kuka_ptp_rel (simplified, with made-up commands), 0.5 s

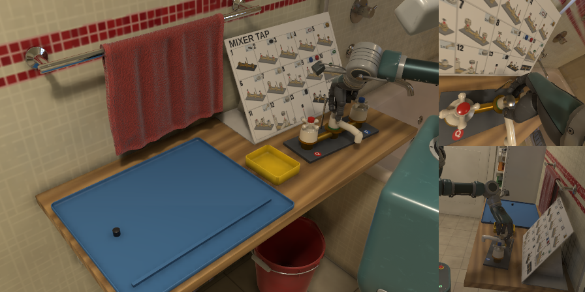R joints 115 105 -118 113 -133 75 -109, 387 -549 93, 0 -1 -100, 55 -83 0, 36, tips 15 21 125, 24 72 126, 6 72 126, -10 40 66, -22 39 59. Torso joints 630. Base. Camera 49 486 698, 48 -67 -57, -81 -58 1

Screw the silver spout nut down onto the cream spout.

PTP_REL {A1 -0.09, A2 0.17, A3 0.14, A4 -0.05, A5 0.16, A6 -0.37, A7 -0.50}
GRIP(23.2)
SET_thumb({thumb_x -0.1, thumb_y 7.6, thumb_z 0.0})
SET_index({index_x 0.0, index_y -6.1, index_z 0.0})
SET_middle({middle_x 0.0, middle_y -5.6, middle_z 0.0})
